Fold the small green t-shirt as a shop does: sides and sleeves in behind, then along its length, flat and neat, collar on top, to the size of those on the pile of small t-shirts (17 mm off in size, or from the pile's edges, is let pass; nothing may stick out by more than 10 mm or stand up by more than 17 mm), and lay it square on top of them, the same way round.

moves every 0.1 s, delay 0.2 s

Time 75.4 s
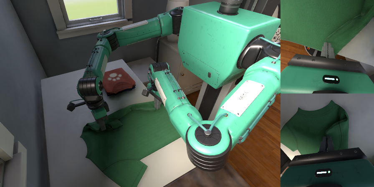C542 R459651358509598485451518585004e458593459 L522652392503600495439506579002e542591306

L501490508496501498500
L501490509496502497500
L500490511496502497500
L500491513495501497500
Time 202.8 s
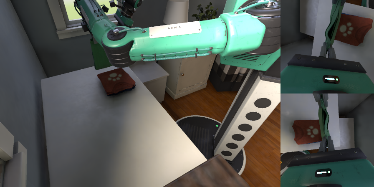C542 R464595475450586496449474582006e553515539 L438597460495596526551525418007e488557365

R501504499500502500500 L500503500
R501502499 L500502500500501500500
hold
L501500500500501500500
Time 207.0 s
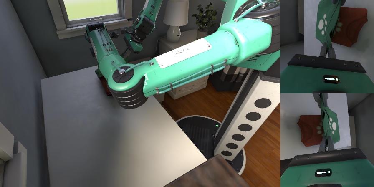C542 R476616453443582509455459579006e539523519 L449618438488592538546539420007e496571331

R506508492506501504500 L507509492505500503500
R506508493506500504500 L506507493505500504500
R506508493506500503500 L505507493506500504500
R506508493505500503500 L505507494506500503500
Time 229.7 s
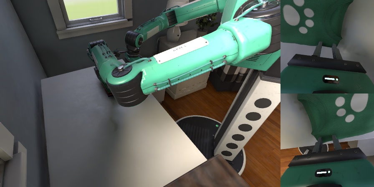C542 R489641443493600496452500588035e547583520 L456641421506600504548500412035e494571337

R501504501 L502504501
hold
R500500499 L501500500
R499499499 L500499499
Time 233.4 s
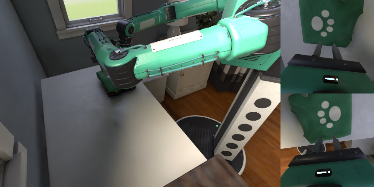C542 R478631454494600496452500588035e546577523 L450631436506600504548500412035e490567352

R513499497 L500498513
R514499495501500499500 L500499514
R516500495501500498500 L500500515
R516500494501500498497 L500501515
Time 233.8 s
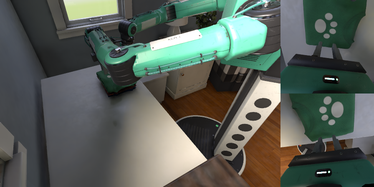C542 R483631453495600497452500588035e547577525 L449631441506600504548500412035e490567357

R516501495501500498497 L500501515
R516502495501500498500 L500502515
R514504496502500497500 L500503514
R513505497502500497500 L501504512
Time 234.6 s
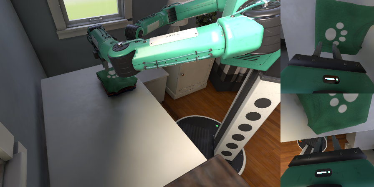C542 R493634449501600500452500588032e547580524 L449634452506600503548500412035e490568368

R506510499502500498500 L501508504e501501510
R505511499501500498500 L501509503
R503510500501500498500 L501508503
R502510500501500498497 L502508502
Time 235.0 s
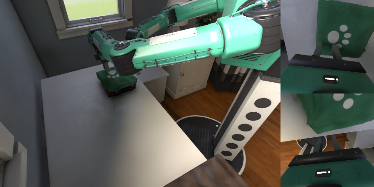C542 R496639448506600503452500588032e547582522 L448638454506600503548500412035e491570372

R502510500501500498500 L502508501
R502509499 L501508500
R502508500501500499500 L501506500
R501506500 L501504500500500500500
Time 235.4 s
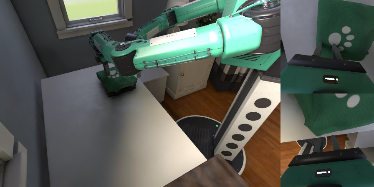C542 R496643448508600504452500588029e547584520 L449642455506600503548500412035e492571373

R500503500 L501502500
hold
R499499499 L501500500
R498499499
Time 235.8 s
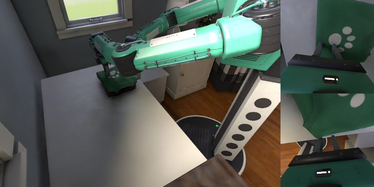C542 R496646448509599505452500588029e547585519 L449644455506600503548500412035e492572374

R498498498
R498499498
R498499498
R498499498
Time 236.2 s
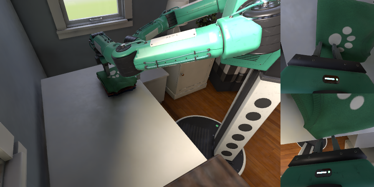C542 R495646447509599505452500588029e547585518 L449644455506600503548500412035e492572374

R497499498
R497499499
R498499499
R499499499
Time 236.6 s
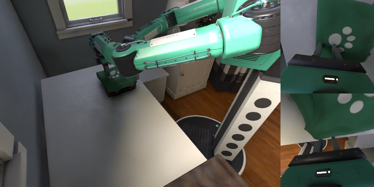C542 R494646446509599505452500588029e546584516 L449644455506600503548500412035e492572374

R499499499
hold
hold
L501498500
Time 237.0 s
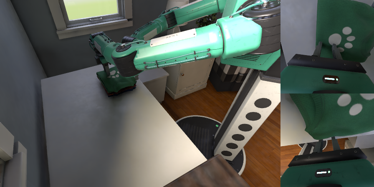C542 R493646446509599505452500588029e546584516 L449644455506600503548500412035e492572374

R501499500 L501492500
R501498500499500501500 L501485500
R502496501 L501481500
R503495502499500502500 L502482500
R502494502 L503485500
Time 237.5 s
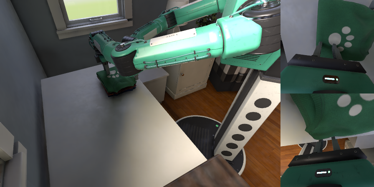C542 R493645446509600504452500588029e546584516 L448641455506600503548500412035e492571373

R501492502499500502500 L502487501
R501489503499500503500 L503490501
R501488504499500503500e500493508 L504493502
R501486504498500502500 L505496502
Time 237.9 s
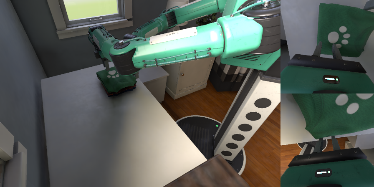C542 R493642447505600503452500588029e547583519 L449634455506600503548500412035e491568372

R500484504 L505498502
R499484503499500502500 L504499501
R499485503 L504499501
R500487503499500501500 L503499501
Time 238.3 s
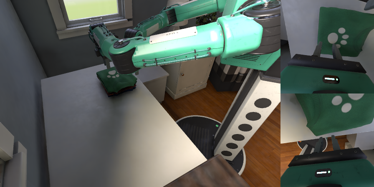C542 R493637448503600501452500588029e547581522 L450633456506600503548500412035e490568372

R500489503499500501500 L502499501
L502499501
R501497500
hold
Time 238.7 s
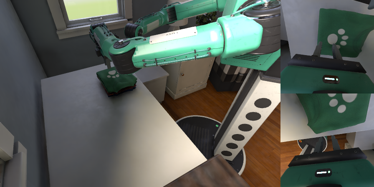C542 R492632450500600500452500588029e547579525 L451633457506600503548500412035e491568372

hold
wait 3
R501499499
hold
hold
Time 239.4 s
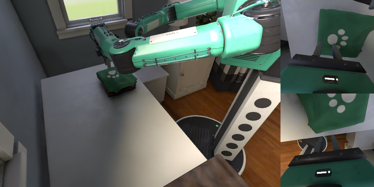C542 R492631449500600500452501588029e547579524 L451633457506600503548500412035e491568372

hold
R499500499500500501500 L500497497
R496500498 L500494494501500500500
R494500497 L499492492
R493500497500500501503 L498492491501499500503
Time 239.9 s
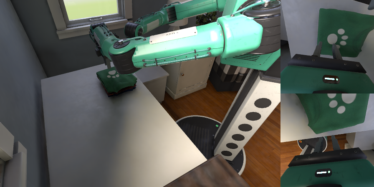C542 R492632449500600500452500588029e547579524 L451632456506600504548500412035e490568371

R492501497499500502500 L498491491501499500500e498494493
R492503497 L498490490502499500500
R492505497 L498489488502499500500
R493506496500500502500 L499488488502499500500
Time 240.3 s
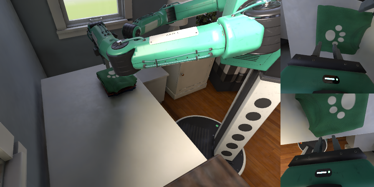C542 R487633448498600499452500588032e546579521 L449628451506600506549502413038e489566365

R493508496 L498488487502498500500
R495509497499500502500 L499488486
R496511499499500502503 L500488484501499500500
R497512499 L502488484502498500503
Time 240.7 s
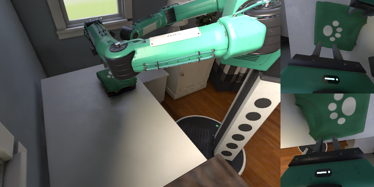C542 R484636446496600498452500588032e545580519 L448624446506599509551505414038e489564358

R498512498499500501500 L503489484502498501500
R499511499 L504490483502498501500
R499509500499500501500 L506490482502497501500
R500507500 L508491481501497501500
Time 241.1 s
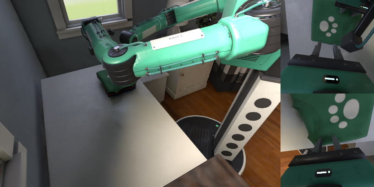C542 R483642445495600497452500588035e546583518 L449619438505599512553508416041e490563349

R500504500500500501500 L510492481501497502500
R500500499 L511493481502497502503
R500493499 L512493480502497502500
R501487500e497492501 L513494480501496502500e506496475
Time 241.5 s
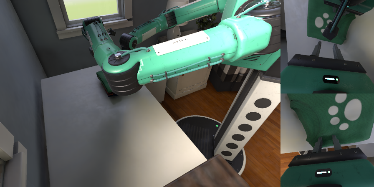C542 R482644445494600497452500588035e546584517 L452616431502599514557511418041e491563340

R501485501 L515495480501496502500
R501486502 L515496481501496502500
R500488503 L515497481501496502500
R498491506 L515497481501497502500
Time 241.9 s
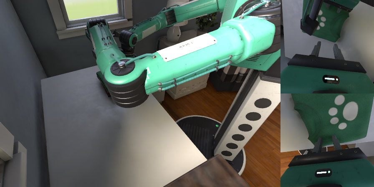C542 R482639445494600497452500588035e545581518 L458614421497598517561515423044e496561325

R494494512 L515497481501497502500
R491496516 L515498482501496502503
R490498519 L515499483501496502500
R489499521 L514499483500497502500
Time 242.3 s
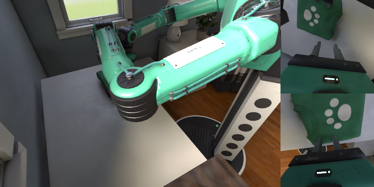C542 R479636450494600497452500588035e545579520 L464613412492598519565519427048e501561314

R489499521 L514499483500497502500
R490500520 L513499484501497502500
R492504517 L512499485501498502500
R494507513 L512499486501498502500
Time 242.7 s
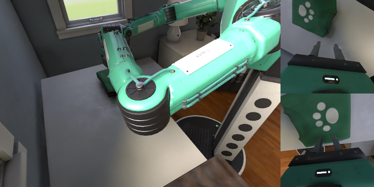C542 R474636458494600497452500588035e546578523 L469613404488597519568522430047e506560306

R496509509 L512499486501497501500
R499510504 L511499487501497501503
R501511502 L509499489
R501510501 L509499490500498501500
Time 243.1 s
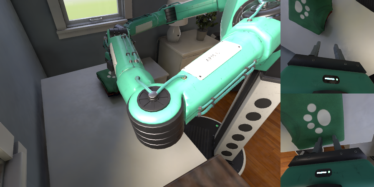C542 R472640462494600497452500588035e547580523 L474613398485597521570525433050e512559298

R501508500 L509499490500498502500
R501505500 L508500491
R500502500 L507500493501499501500
R500499500 L505499495
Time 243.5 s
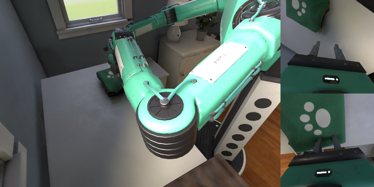C542 R472644462494600497452500588035e547581522 L477614393483596521571527435050e516558294

R500493500e497493500 L503499497500499500500
R501486500e496491501
R501484501
R501485500
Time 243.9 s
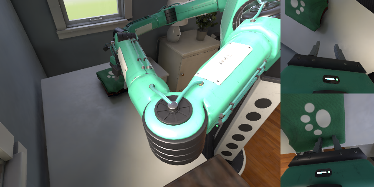C542 R471641462494600497452500588035e547579523 L478614392482596521572527436050e517558292

R500487497
R498491493500500500504
R496495489
R495497486
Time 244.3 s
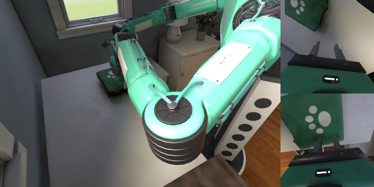C542 R471636461494600497452500588039e545577522 L478614392482596521572527436050e517558292

R495498485
R495499485500500501504
R495502486
R496504488500500500500
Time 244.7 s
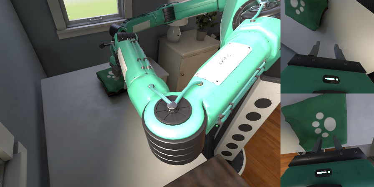C542 R468636454494600497452500588043e542577516 L478614392482596521572527436050e517558292

R498507492
R499510495
R500511499
R501510500
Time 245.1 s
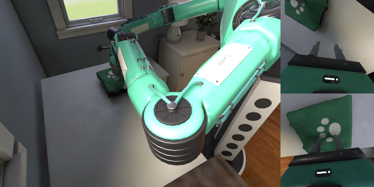C542 R466639450494600497452500588043e541578512 L478614392482596521572527436050e517558292

R501507501
R501505501
hold
hold
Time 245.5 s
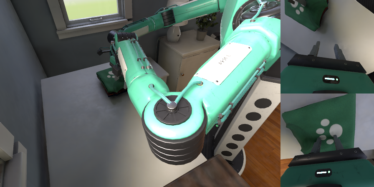C542 R466643450494600497452500588043e541580510 L478614392482596521572527436050e517558292

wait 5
R502500501
R502502501
R501502501499500500500
hold
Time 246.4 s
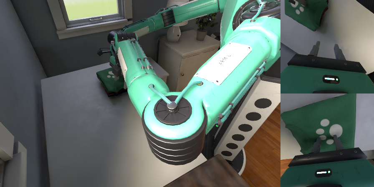C542 R466644450494600497452499588043e542580510 L478614392482596521572527436050e517558292

R501497501
R501495501
R501493501
R501492500
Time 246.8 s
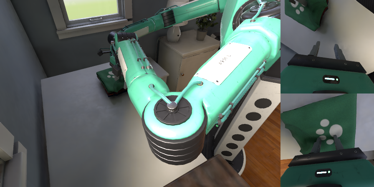C542 R466644450494600496452500588043e542581510 L478614392482596521572527436050e517558292

R501491500
R501490501499501500500
R501490501499501501500e498493502
R501489501
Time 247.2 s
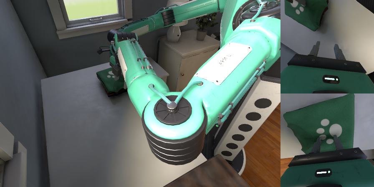C542 R466640450494600496452500588043e542579511 L478614392482596521572527436050e517558292

R503489501500499501500
R504489500500498502500
R505489500501498503500
R507488501501497503503
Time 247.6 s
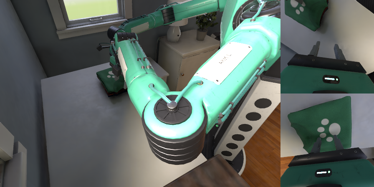C542 R466636450492600496452500588043e541576514 L478614392482596521572527436050e517558292

R508489501501496504500
R509489501502495505500
R511490500502494505500
R513490501502494506500
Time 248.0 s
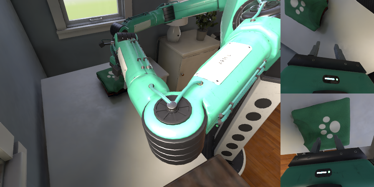C542 R468632450488599497449497586046e542575517 L478614392482596521572527436050e517558292

R514490501503493507500
R515491501504492507504
R515493501504492508500
R516493502504492508504
